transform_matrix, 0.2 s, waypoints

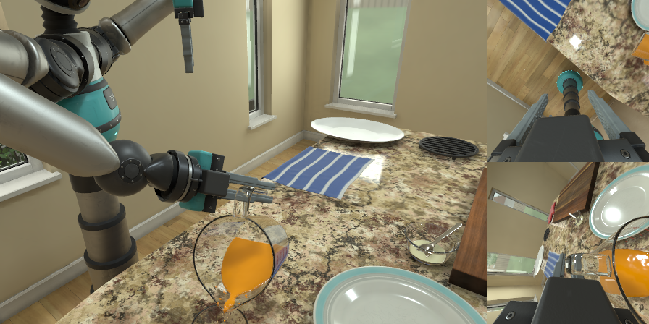R 382 -338 211, 83 35 -43, -25 -47 -85, 10. L 269 4 365, 0 0 -100, 0 -100 0, 80. Camera 299 -811 488, 9 90 -42, 99 -12 -3
right matrix: 0.503 -0.248 0.828 0.382 -0.811 -0.465 0.353 -0.338 0.298 -0.850 -0.435 0.211; gripper: 0.010
left matrix: 1.000 0.001 0.000 0.269 0.001 -1.000 0.000 0.004 0.000 0.000 -1.000 0.365; gripper: 0.080

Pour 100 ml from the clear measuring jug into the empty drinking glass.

right matrix: 0.512 -0.272 0.815 0.384 -0.794 -0.512 0.328 -0.332 0.328 -0.815 -0.478 0.205; gripper: 0.000
left matrix: 1.000 0.001 0.000 0.268 0.001 -1.000 0.000 0.004 0.000 0.000 -1.000 0.366
